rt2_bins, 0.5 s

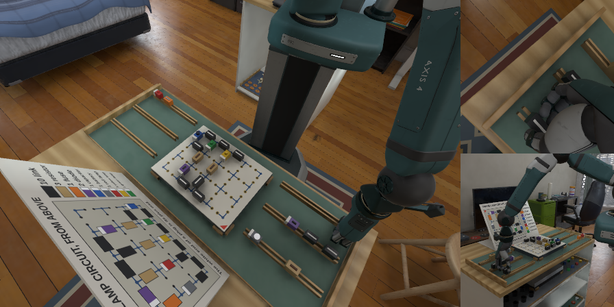R 473 294 52, -59 11 -80, 78 -15 -60, 11, tips 18 48 120, 23 73 99, 5 75 104. Base. Camera 785 68 599, -53 -20 -83, -43 90 5

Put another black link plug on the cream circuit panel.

0 127 121 152 128 128 128 255 128 128 128 128 128 128 128 128 128 128 128 128
